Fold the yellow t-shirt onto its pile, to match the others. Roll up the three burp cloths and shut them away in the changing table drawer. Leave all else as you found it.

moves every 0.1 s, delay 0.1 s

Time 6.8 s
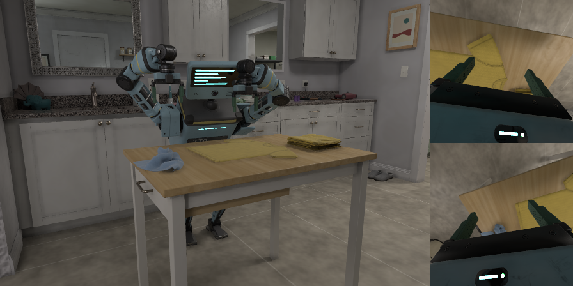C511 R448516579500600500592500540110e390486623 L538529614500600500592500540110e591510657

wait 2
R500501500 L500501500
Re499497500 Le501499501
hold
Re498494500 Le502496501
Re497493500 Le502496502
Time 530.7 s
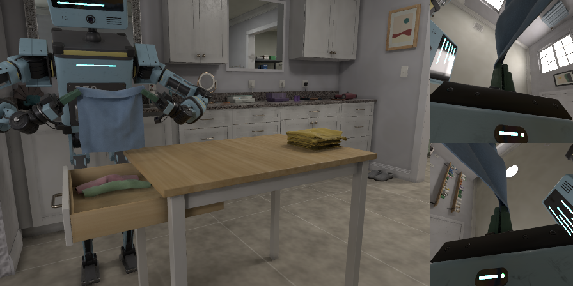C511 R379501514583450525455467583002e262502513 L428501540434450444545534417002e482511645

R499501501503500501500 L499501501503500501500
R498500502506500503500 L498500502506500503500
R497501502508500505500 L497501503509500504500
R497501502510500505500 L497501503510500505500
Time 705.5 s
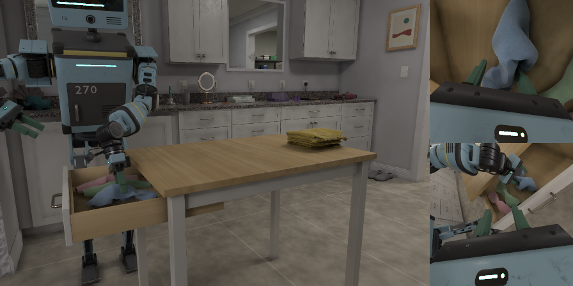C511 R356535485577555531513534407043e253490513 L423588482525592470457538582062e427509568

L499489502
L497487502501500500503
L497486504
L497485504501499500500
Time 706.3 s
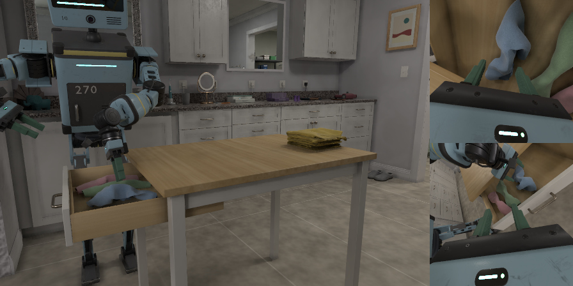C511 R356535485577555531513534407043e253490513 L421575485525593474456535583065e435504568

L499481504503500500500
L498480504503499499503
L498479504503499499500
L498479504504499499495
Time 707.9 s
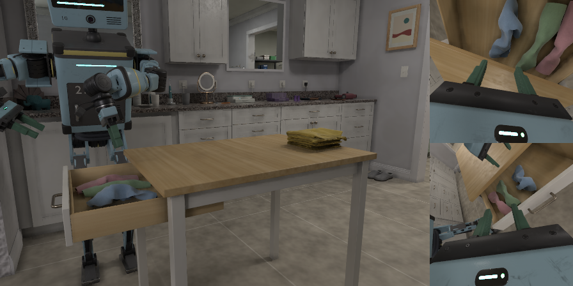C511 R356535485577555531513534407043e253490513 L419549490529595491454522586060e437490565

hold
hold
L500505499499500500500
L500509498498500501496
L501512498498501502500
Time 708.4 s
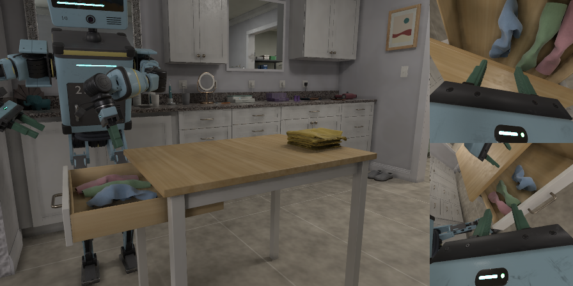C511 R356535485577555531513534407043e253490513 L419551490529595490454523586060e438492565

L501513498498501502494
L500514498
L499515498498501501500
L499517498497501502500
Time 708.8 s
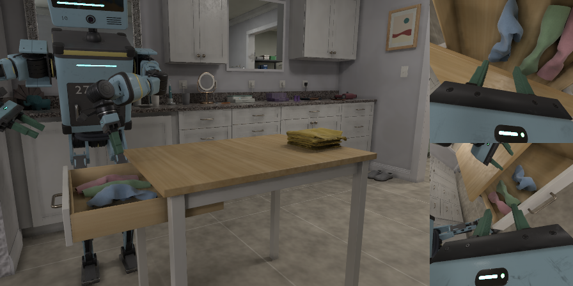C511 R356535485577555531513534407043e253490513 L420557489527595487454524586053e438495566

L501517498497500502495
L500517498498500502500
L500517498498501502500
L500517497
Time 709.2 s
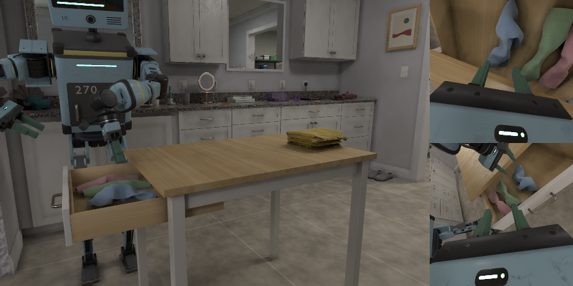C511 R356535485577555531513534407043e253490513 L420564488524596483454526585048e438499567

L501517497498501501496
L500516497498501502500
L502516498
L501516498498500501500
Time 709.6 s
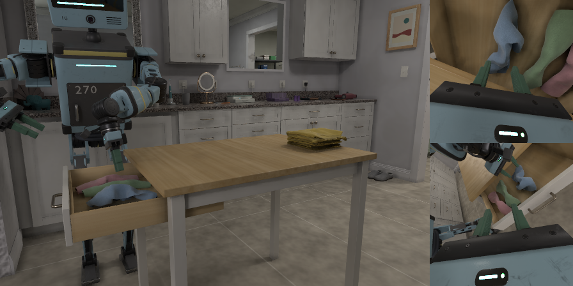C511 R356535485577555531513534407043e253490513 L420572487522596481455527585044e436502568

L501516498
L502515498499501501500
L501515497499501501503
L502515497
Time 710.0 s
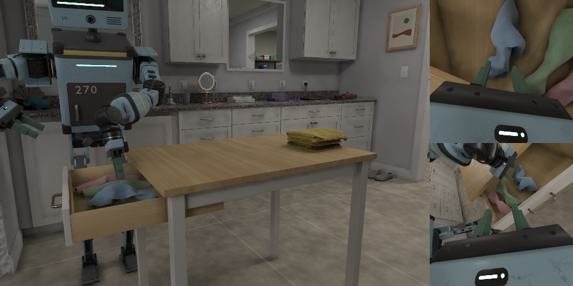C511 R356535485577555531513534407043e253490513 L421578486520596479455528585044e433505568

L503513498499500501495
L503510498
L502508498499500500500
L500504499499500500500
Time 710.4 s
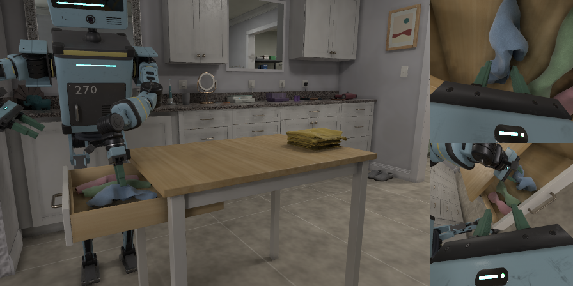C511 R356535485577555531513534407043e253490513 L422584485519596478455529584042e430507568

hold
hold
L500500500500500500489
hold
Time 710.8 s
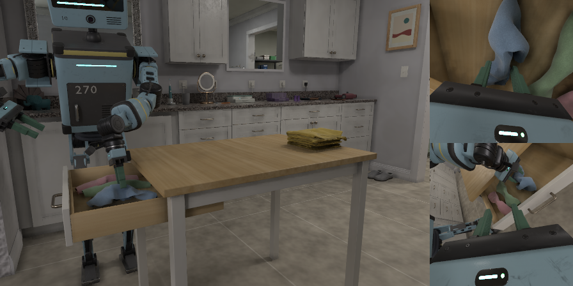C511 R356535485577555531513534407043e253490513 L422584485519595477455529584039e430507568

hold
hold
L500500500500500500489
hold
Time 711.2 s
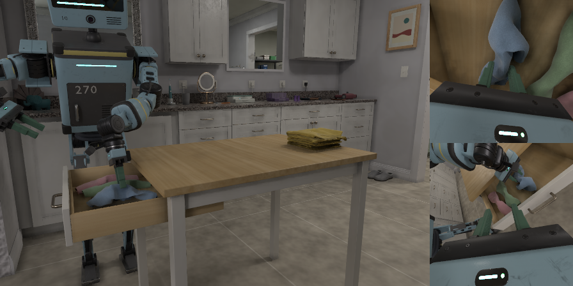C511 R356535485577555531513534407043e253490513 L422584485519595477455529584025e430507568

L500500500500500500490
hold
hold
hold
L500500500500500500493
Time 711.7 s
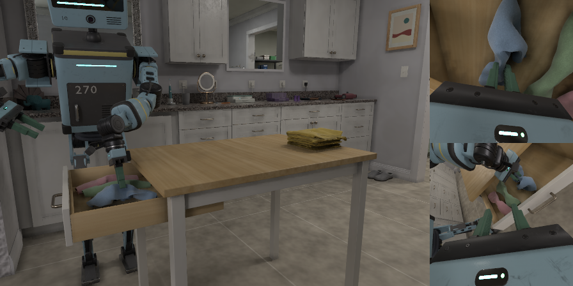C511 R356535485577555531513534407043e253490513 L422584485519595477455529584013e430507568

L500500500500500500493
hold
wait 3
L499496498
L497492497
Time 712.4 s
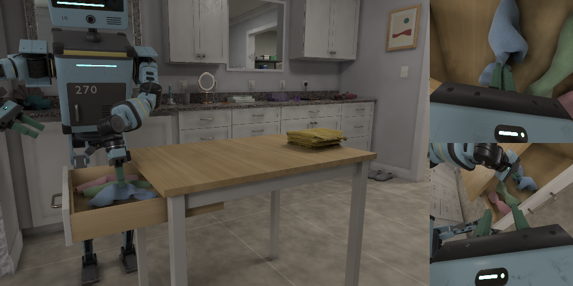C511 R356535485577555531513534407043e253490513 L422584485519595477455529584004e430507568

L495489497
L494488497
L494487497
L493486496
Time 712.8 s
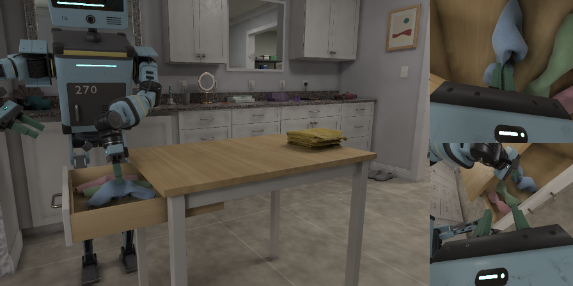C511 R356535485577555531513534407043e253490513 L420579484519595477455529584004e430504567

L494485496
L494484496
L493485497
L493484497
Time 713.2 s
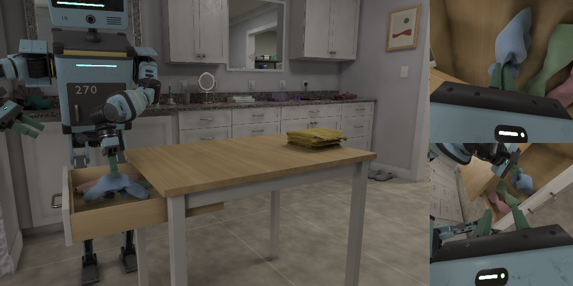C511 R356535485577555531513534407043e253490513 L417573482519595477455529584004e430501566

L492483496501501501500
L492483496
L492482497501500502500
L494481498502500502500
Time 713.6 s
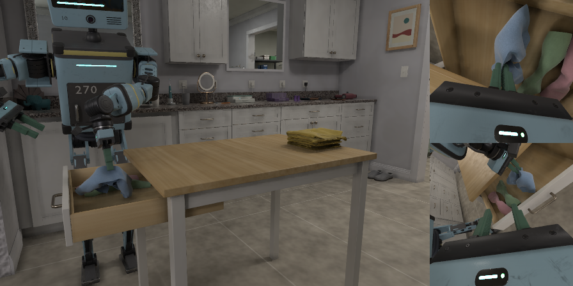C511 R356535485577555531513534407043e253490513 L413565480518596478455528585004e429497564

L496481499502500502500e498494498
L496480499502500502500
L497478501501500502500
L499477501500501502500
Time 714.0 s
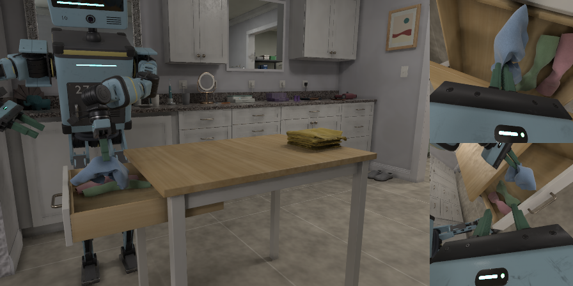C511 R356535485577555531513534407043e253490513 L411557480515597481454524586004e429494563

L500477502500501504500
L500475503500500504500
L499473504500500504500
L499473504499501505500
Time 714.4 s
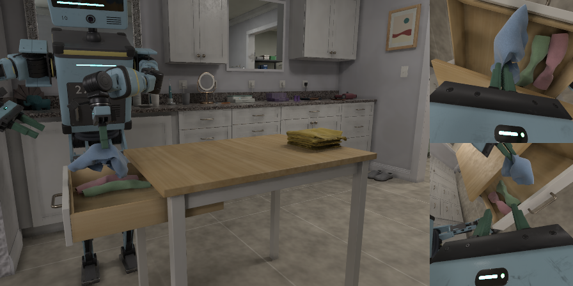C511 R356535485577555531513534407043e253490513 L411546481510598480454522586004e435490564

L499473504499501506500
L500473504500501506500
R501500501500500499500 L500472505500501505500
R501500501500500498500 L499472505500501505500
